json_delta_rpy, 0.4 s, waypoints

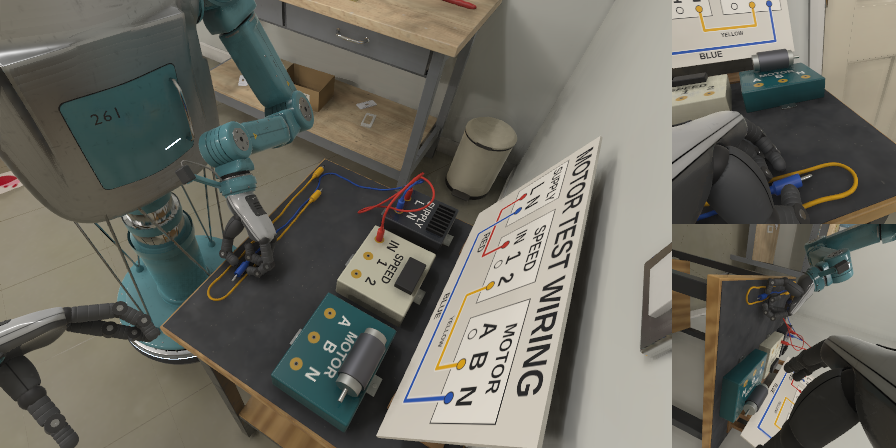R 521 -256 146, 81 30 -50, -35 94 0, 96, tips 15 -12 123, 21 106 124, 4 106 125. L 433 -25 6, 14 -57 -81, -97 -24 0, 10, tips 18 -29 106, 18 -65 108, 7 -44 74. Base. Camera 764 -210 579, -38 51 -77, 75 66 7

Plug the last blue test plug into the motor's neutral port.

{"right": {"position": {"x": 0.0, "y": 0.1, "z": 0.1}, "thumb": {"thumb_x": 0.0, "thumb_y": 0.2, "thumb_z": 0.0}, "index": {"index_x": 0.0, "index_y": -0.1, "index_z": 0.0}, "middle": {"middle_x": 0.0, "middle_y": -0.1, "middle_z": 0.0}}, "left": {"position": {"x": 1.6, "y": 0.2, "z": -9.6}, "rotation": {"roll": 0.0, "pitch": 0.0, "yaw": 0.5}, "grip": 0.11, "thumb": {"thumb_x": 0.2, "thumb_y": -0.2, "thumb_z": 0.1}, "index": {"index_x": 0.0, "index_y": -0.3, "index_z": 0.0}, "middle": {"middle_x": 0.0, "middle_y": 0.0, "middle_z": 0.1}}, "base": {"forward": -0.2, "left": -0.2, "turn_left": 0.0}}
